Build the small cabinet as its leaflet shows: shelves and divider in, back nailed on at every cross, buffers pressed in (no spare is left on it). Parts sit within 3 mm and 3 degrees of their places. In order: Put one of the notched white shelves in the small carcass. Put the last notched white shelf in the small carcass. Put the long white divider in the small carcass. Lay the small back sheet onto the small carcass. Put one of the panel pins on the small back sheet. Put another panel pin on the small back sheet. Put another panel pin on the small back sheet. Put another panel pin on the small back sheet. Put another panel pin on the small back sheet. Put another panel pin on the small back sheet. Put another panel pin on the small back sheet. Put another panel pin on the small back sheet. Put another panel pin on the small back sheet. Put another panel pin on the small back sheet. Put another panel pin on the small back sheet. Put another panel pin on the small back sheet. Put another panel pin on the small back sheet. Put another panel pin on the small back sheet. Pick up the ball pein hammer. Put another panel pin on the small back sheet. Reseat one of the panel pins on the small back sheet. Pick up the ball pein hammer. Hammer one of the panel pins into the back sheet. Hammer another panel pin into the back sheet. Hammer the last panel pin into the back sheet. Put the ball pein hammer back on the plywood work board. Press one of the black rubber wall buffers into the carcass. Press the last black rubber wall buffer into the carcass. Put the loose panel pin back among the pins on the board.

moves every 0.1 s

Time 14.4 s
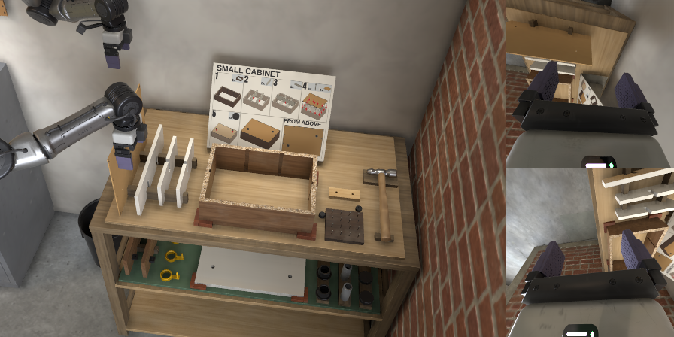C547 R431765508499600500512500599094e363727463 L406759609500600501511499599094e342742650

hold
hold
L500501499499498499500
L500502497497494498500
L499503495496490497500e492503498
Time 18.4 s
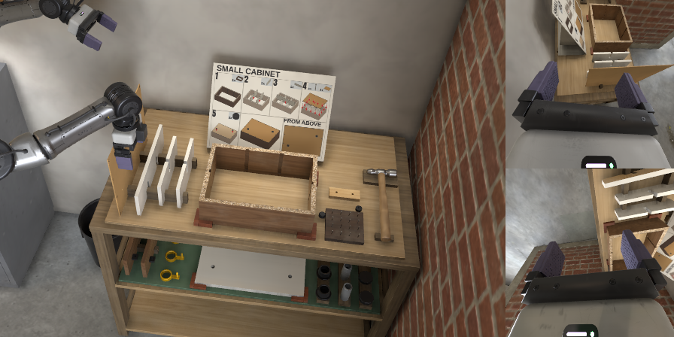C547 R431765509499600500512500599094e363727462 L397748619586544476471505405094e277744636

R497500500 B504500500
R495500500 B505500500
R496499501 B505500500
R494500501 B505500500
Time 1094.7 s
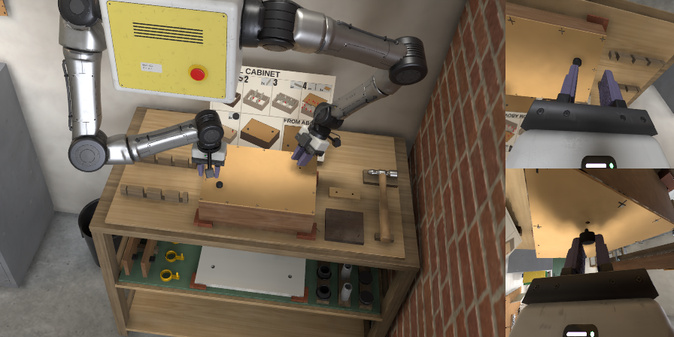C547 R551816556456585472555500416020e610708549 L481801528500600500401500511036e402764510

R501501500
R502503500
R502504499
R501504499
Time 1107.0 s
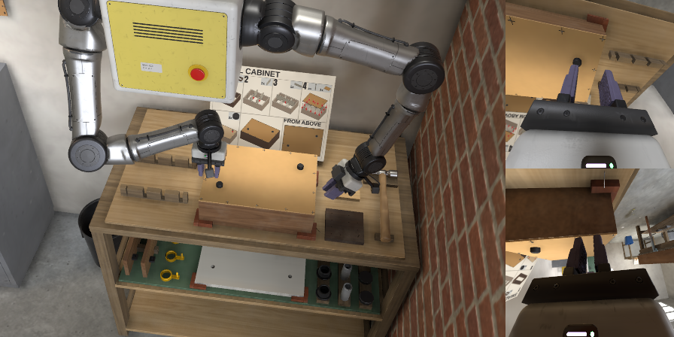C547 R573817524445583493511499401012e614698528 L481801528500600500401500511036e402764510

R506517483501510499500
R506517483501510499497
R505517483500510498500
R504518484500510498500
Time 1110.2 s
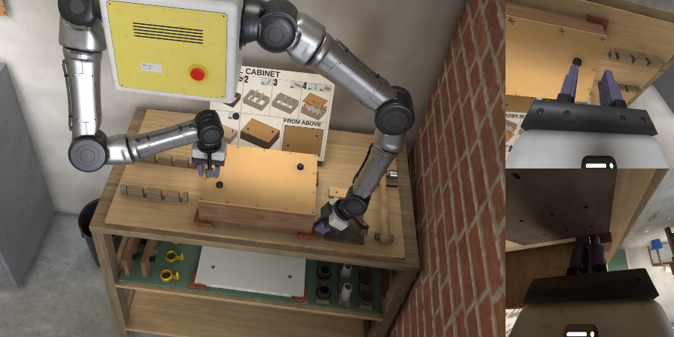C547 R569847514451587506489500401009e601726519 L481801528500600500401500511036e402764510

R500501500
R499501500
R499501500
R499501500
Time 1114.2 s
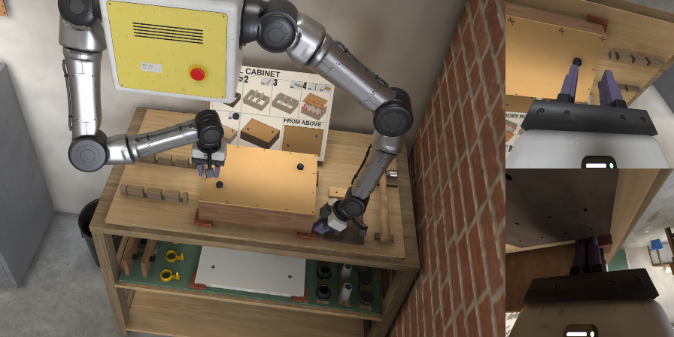C547 R568848514451587506489500401002e601727519 L481801528500600500401500511036e402764510

R501495500
R502495500
R502495500500500500508
R503495500
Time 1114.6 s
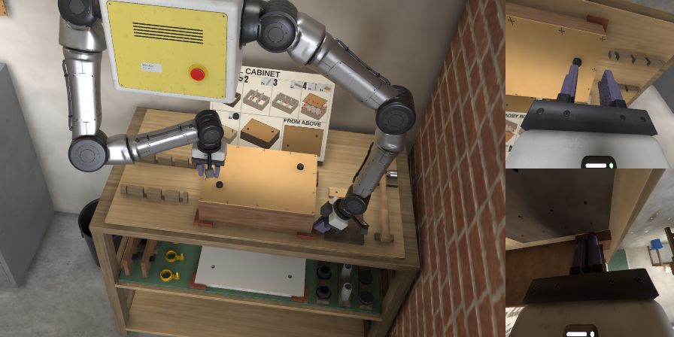C547 R569846514451587506489500401003e602725519 L481801528500600500401500511036e402764510

R504496500
R505498499
R505499499
R506500499
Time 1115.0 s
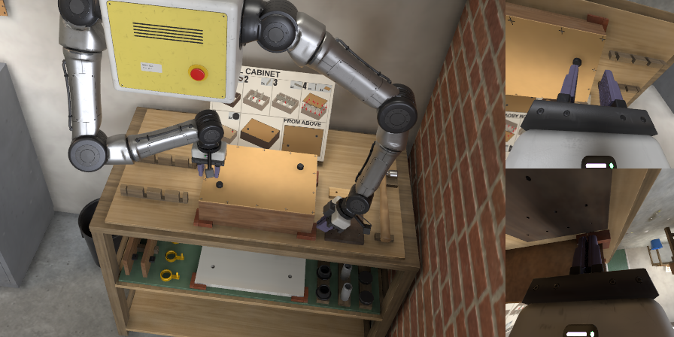C547 R571845513451587506489500401003e603724519 L481801528500600500401500511036e402764510

R507500500
R507500500
R506500499
R505500499
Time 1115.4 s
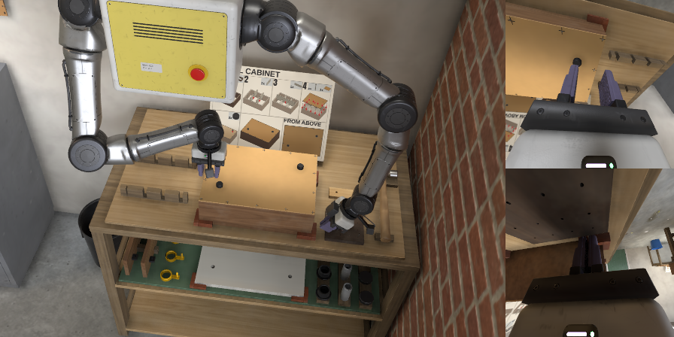C547 R574845513451587506489500401003e603724519 L481801528500600500401500511036e402764510

R504500499
R504500500
R503500500
R503500500
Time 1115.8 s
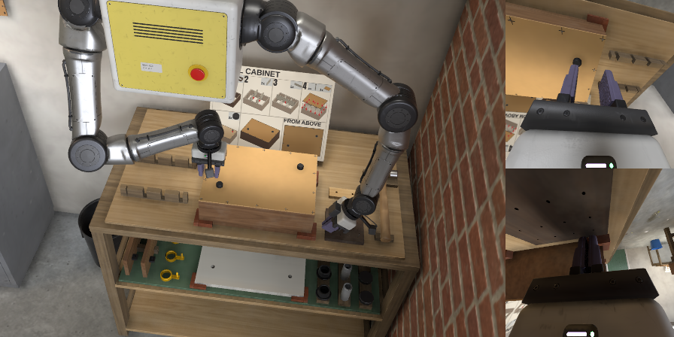C547 R575845513451587506489500401003e603724519 L481801528500600500401500511036e402764510

R502500499
R503500499
hold
hold
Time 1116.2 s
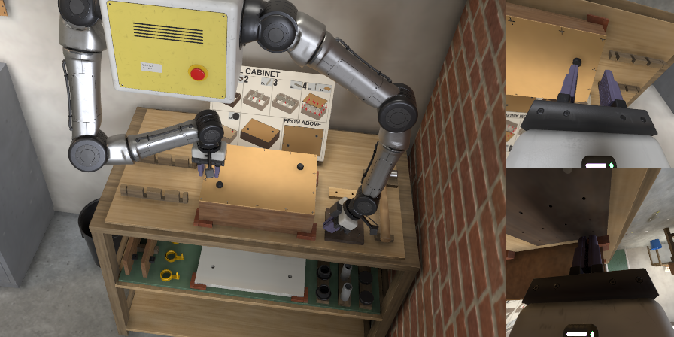C547 R576845513451587506489500401003e603724519 L481801528500600500401500511036e402764510

hold
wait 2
R500498500
R500496500
R500494500
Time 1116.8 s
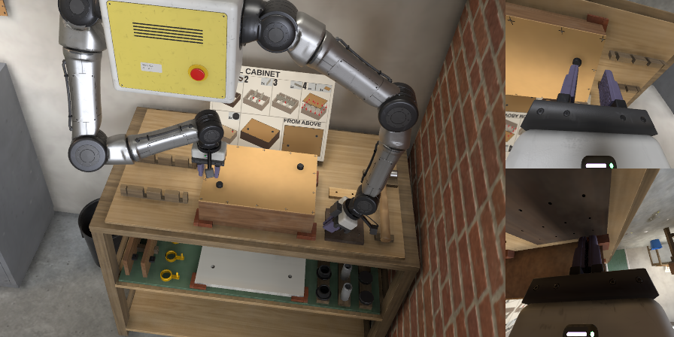C547 R576844513451587506489500401003e603723519 L481801528500600500401500511036e402764510

R500494501
R501495503
R503498507
R505499514
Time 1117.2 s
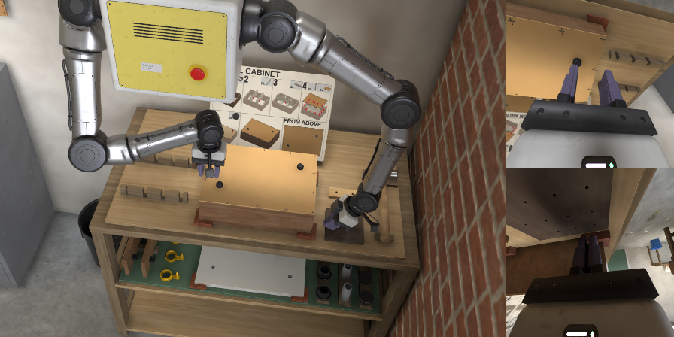C547 R576842514451587506489500401003e604721520 L481801528500600500401500511036e402764510

R507500520
R509500524
R510500525
R510500525
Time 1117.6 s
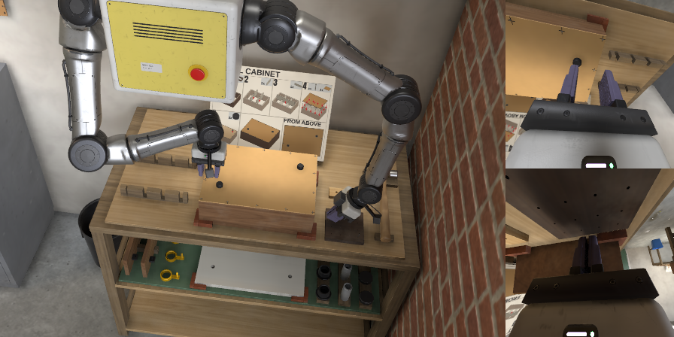C547 R579842522451587506489500401003e605721525 L481801528500600500401500511036e402764510

R509501523
R506502517
R504502510
R502502505
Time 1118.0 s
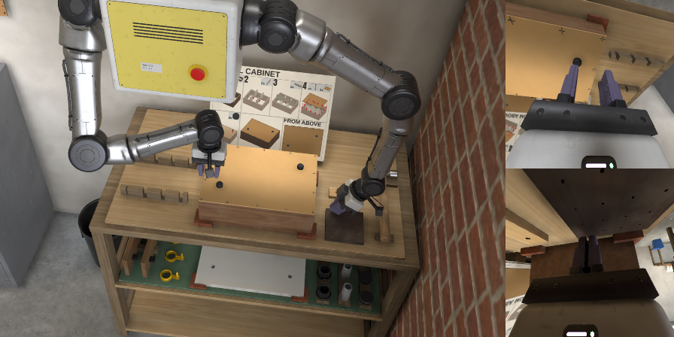C547 R583843530451587505489500401003e606721529 L481801528500600500401500511036e402764510

hold
R500501500
hold
hold
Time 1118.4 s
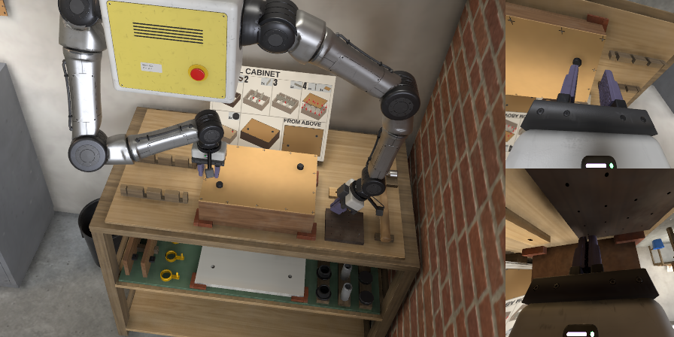C547 R583843531451587505489500401003e605722529 L481801528500600500401500511036e402764510

hold
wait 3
R500501501
hold
R500502500
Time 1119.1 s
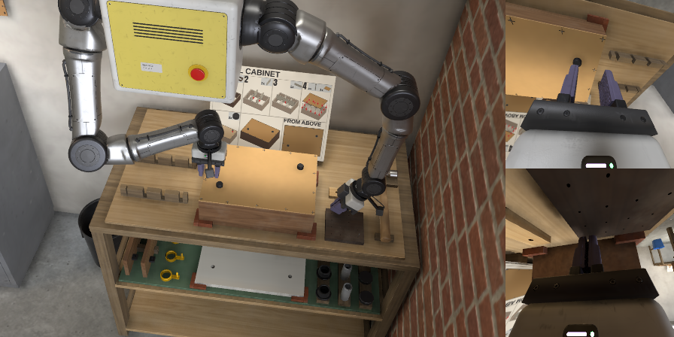C547 R583843531451587506489500401003e605722529 L481801528500600500401500511036e402764510

R500500500
hold
hold
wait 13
R500499499
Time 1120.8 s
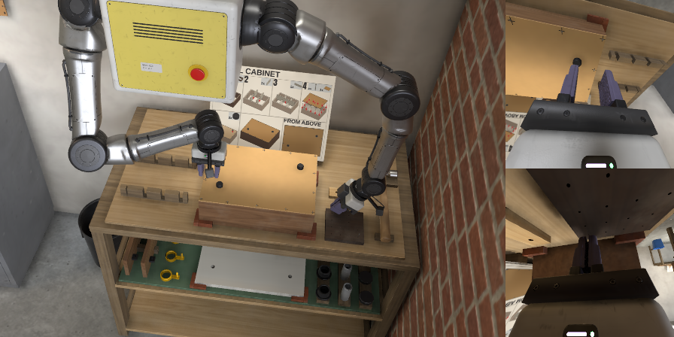C547 R583843531451587506489500401003e605722529 L481801528500600500401500511036e402764510

R500498499
R501498500
hold
R501500500
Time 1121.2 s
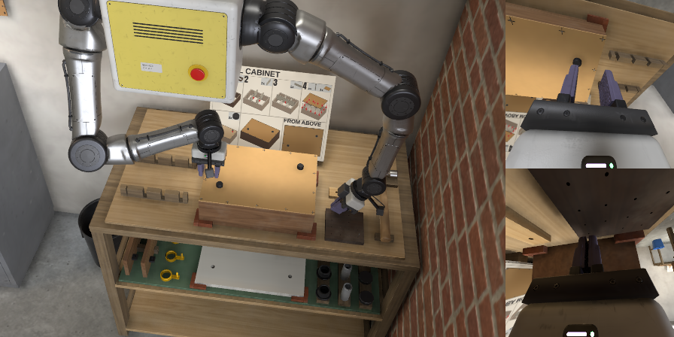C547 R583842531451587506489500401003e606721529 L481801528500600500401500511036e402764510

hold
hold
hold
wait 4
R500501501
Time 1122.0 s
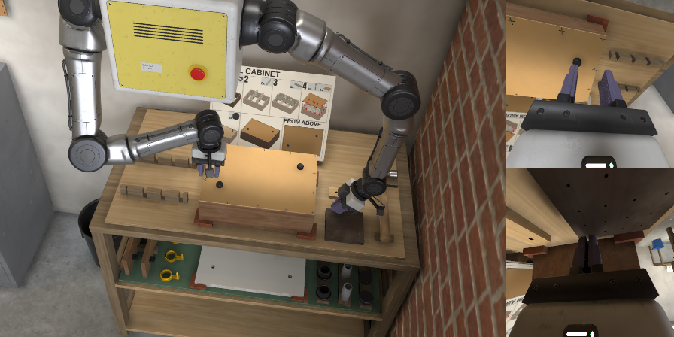C547 R583842531451587506489500401003e606721529 L481801528500600500401500511036e402764510

hold
hold
hold
R500501500
hold
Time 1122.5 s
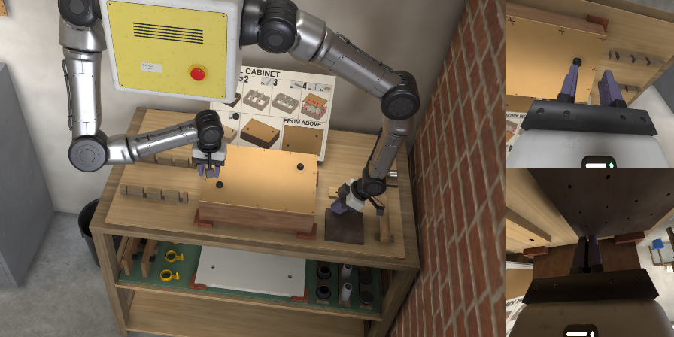C547 R583843531451587506489500401003e605721529 L481801528500600500401500511036e402764510

hold
R500501500
hold
R500501500
hold
R500501500
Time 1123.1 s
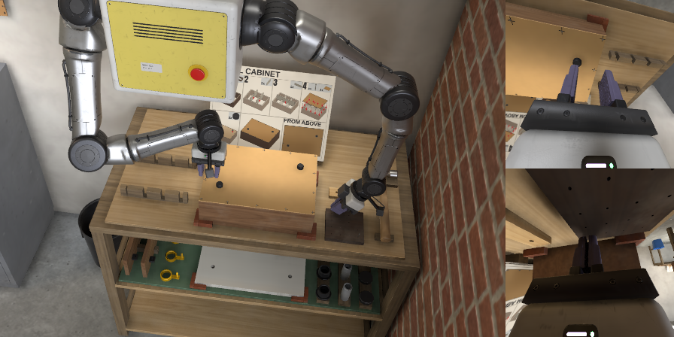C547 R583843531451587506489500401003e605722529 L481801528500600500401500511036e402764510

R500501500
R500502500
R500500500
hold
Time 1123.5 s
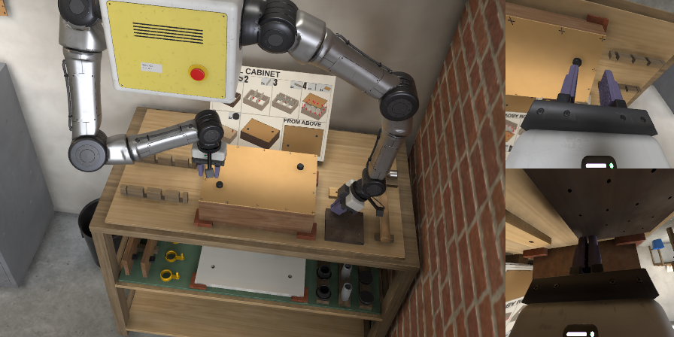C547 R583844531451587506489500401003e605722529 L481801528500600500401500511036e402764510

hold
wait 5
R499501499
hold
R499500498
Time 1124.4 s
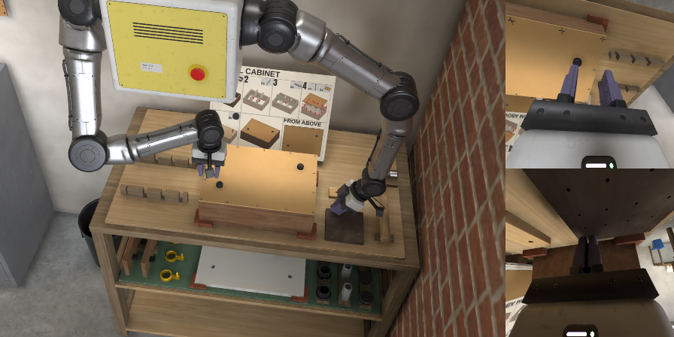C547 R583844531451587506489500401003e605722529 L481801528500600500401500511036e402764510

hold
hold
hold
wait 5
R501501500
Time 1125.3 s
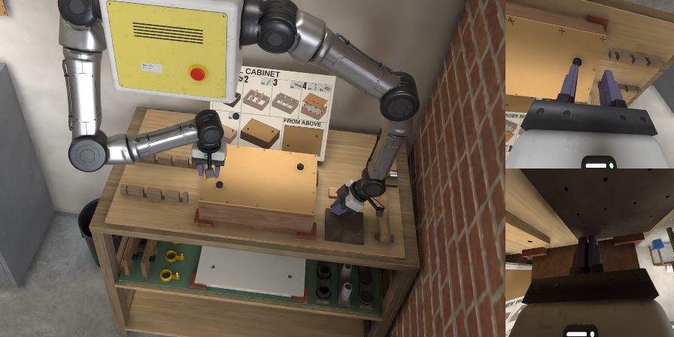C547 R583844530451587506489500401003e605722529 L481801528500600500401500511036e402764510

hold
R500501501
R499501501
hold
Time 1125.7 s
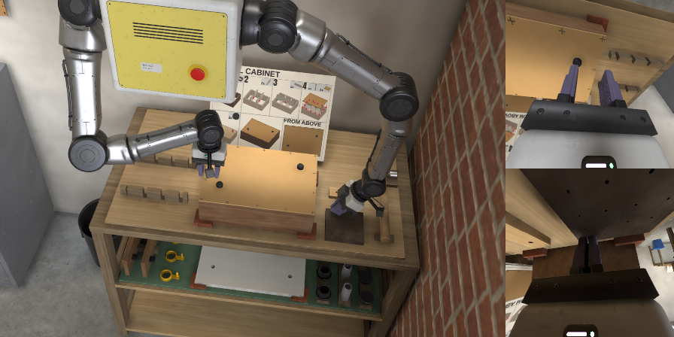C547 R583844531451587506489500401003e605723529 L481801528500600500401500511036e402764510

R500501500
R500501500
R500502500
hold
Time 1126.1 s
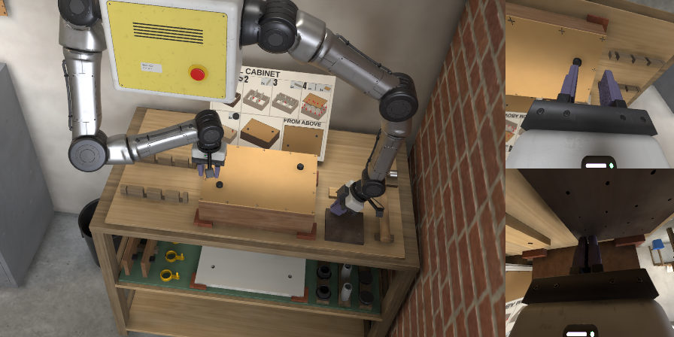C547 R583845531451587506489500401003e605723529 L481801528500600500401500511036e402764510

R500501500
hold
R500501500
hold
hold
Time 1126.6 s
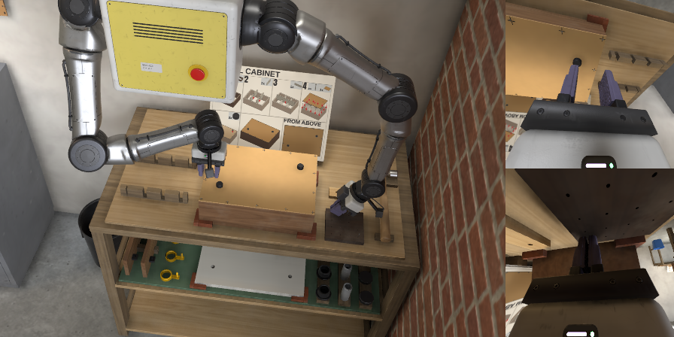C547 R583845531451587506489500401003e604724529 L481801528500600500401500511036e402764510

hold
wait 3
R501500500500500500514
hold
hold
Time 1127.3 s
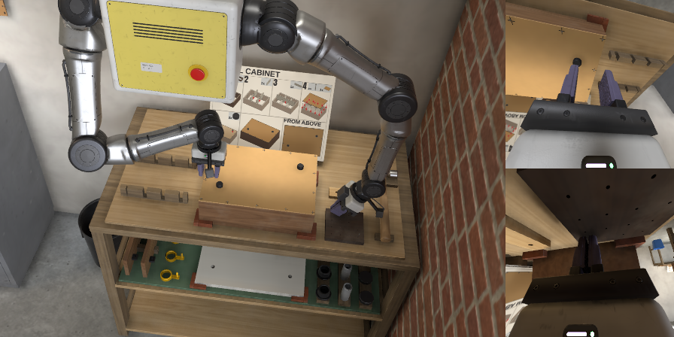C547 R583845531451587506489500401003e604724529 L481801528500600500401500511036e402764510

hold
hold
hold
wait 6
R500493500
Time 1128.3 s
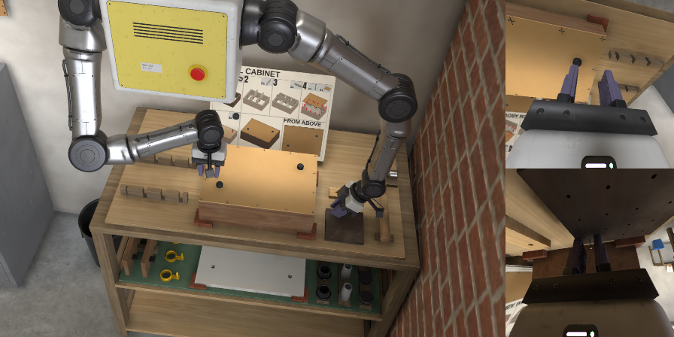C547 R583845531451587506489500401017e604724529 L481801528500600500401500511036e402764510

R501485500500500500505
R504476500
R504471499500500501511
R504468499500500503500
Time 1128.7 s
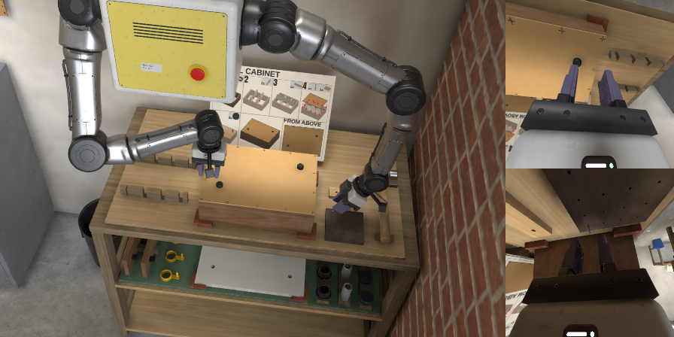C547 R584838531451587506489500401026e608715528 L481801528500600500401500511036e402764510

R504469498500500504506
R504469498500500504500
R503468498501500505506
R504468498501500505500
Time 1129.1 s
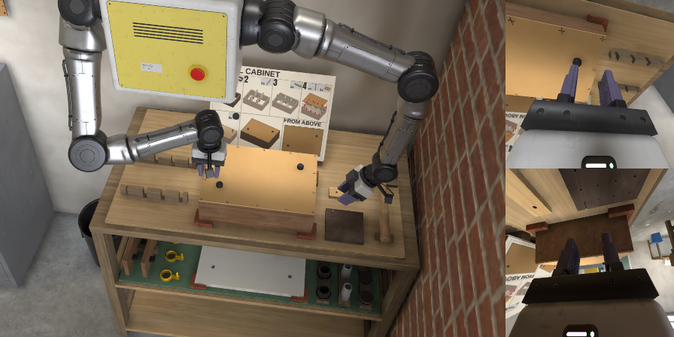C547 R586825530447585506488499401038e612703527 L481801528500600500401500511036e402764510

R504468497500500504506
R505468498500500504500
R505469498501500504506
R504476499501500504500
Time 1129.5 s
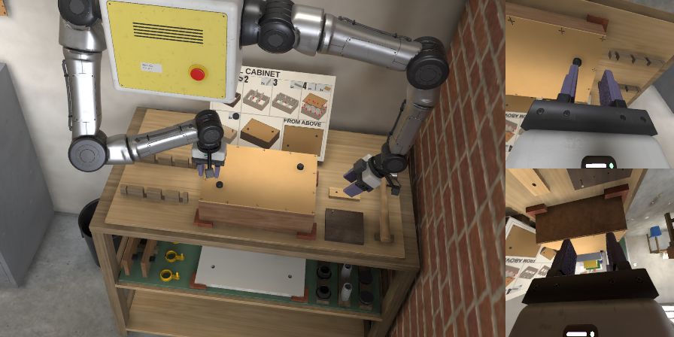C547 R588810529442581507489500401052e615692526 L481801528500600500401500511036e402764510

R502483499500500503506
R500491500
R500497500500500500506
hold
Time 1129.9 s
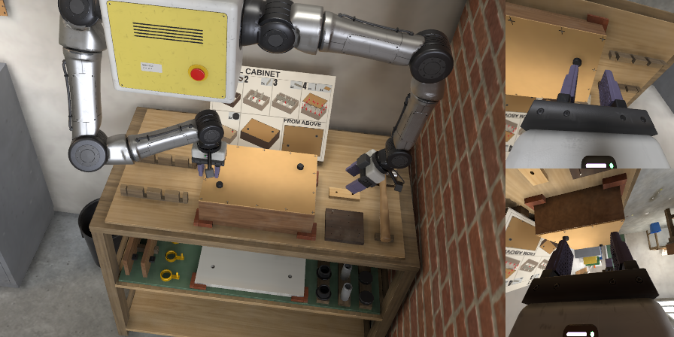C547 R588806529440580507489500401064e615688525 L481801528500600500401500511036e402764510

R500501500500500500506
hold
R500500500
hold
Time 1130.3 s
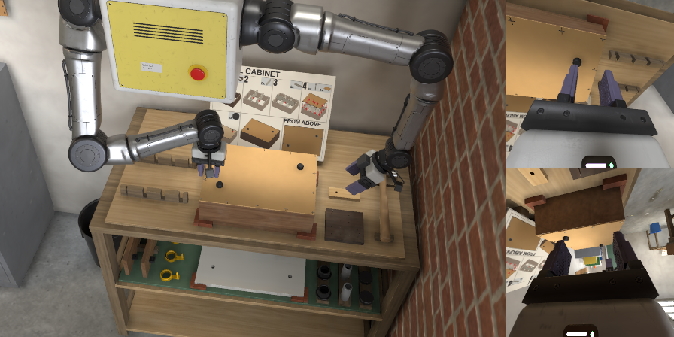C547 R588806529440580507489500401070e615688525 L481801528500600500401500511036e402764510

hold
hold
hold
hold
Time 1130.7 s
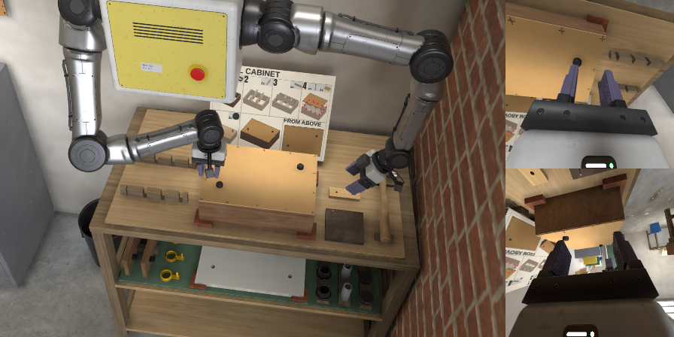C547 R588806529440580507489500401070e615688525 L481801528500600500401500511036e402764510

hold
hold
hold
hold
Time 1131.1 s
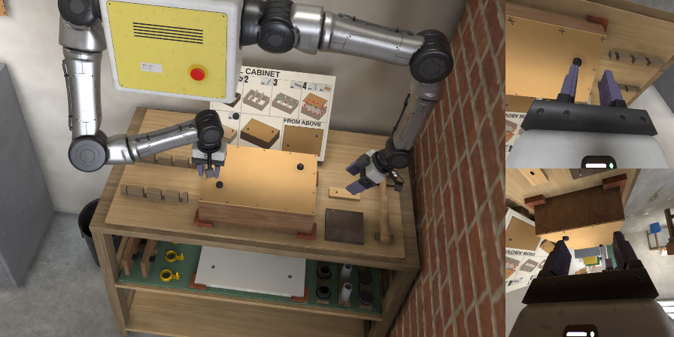C547 R588806529440580507489500401070e615688525 L481801528500600500401500511036e402764510

done
